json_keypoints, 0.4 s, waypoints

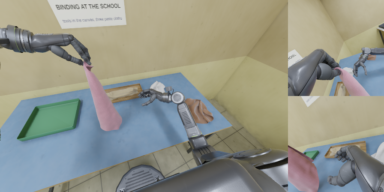R 475 -123 190, 0 90 -44, 100 4 7, 60, tips 15 9 124, 21 84 125, 4 84 126, -12 85 122, -28 87 109. L 461 92 483, 4 -51 -86, -31 81 -49, 0, tips 14 -40 126, 21 -52 126, 3 -50 126, -12 -47 121, -28 -49 109. Base. Camera 70 -22 664, 66 -19 -73, -27 -96 0
{"right": {"points": [475.1, -230.9, 243.0, 434.7, -124.9, 187.0, 514.6, -121.9, 192.4], "thumb": [14.7, 8.9, 124.3], "index": [21.1, 84.2, 125.2], "middle": [3.9, 84.0, 125.7], "ring": [-12.3, 84.8, 121.9], "little": [-27.8, 87.2, 109.2]}, "left": {"points": [457.0, 152.6, 586.1, 458.3, 100.1, 477.7, 464.6, 83.8, 487.5], "thumb": [14.0, -39.8, 125.6], "index": [21.2, -52.5, 126.3], "middle": [3.2, -50.5, 125.7], "ring": [-12.4, -46.8, 121.2], "little": [-27.9, -49.5, 109.2]}, "base": [0.0, 0.0, 0.000]}

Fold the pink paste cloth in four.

{"right": {"points": [474.8, -221.9, 220.2, 433.8, -112.3, 172.2, 514.1, -110.7, 174.5], "thumb": [14.8, 9.0, 124.3], "index": [21.0, 84.3, 125.1], "middle": [3.9, 84.2, 125.7], "little": [-27.7, 87.2, 109.2]}, "left": {"points": [462.7, 152.2, 586.0, 450.4, 101.0, 477.7, 452.3, 83.4, 487.6], "thumb": [16.8, -59.0, 119.1], "index": [19.9, -40.5, 122.3], "middle": [3.9, -46.3, 123.8], "ring": [-12.4, -46.6, 121.1], "little": [-27.8, -50.2, 109.2]}}
